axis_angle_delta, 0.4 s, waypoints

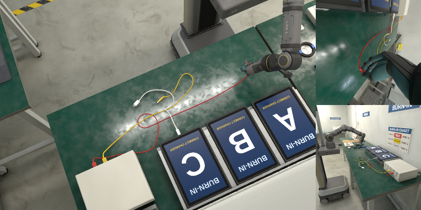R 451 -127 864, -62 21 -75, -1 -96 -26, 1, tips 13 32 104, 23 43 103, 6 48 104. Base. Camera 877 -634 2081, -33 7 -94, 40 91 -7

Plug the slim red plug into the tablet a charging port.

position: -0.7 0.7 0.0; rotation: 0.26 0.41 0.87 22.7; gripper: 0.0; thumb: 0.6 2.7 -1.4; index: -0.7 -1.3 -0.7; middle: -0.1 -1.2 -0.6
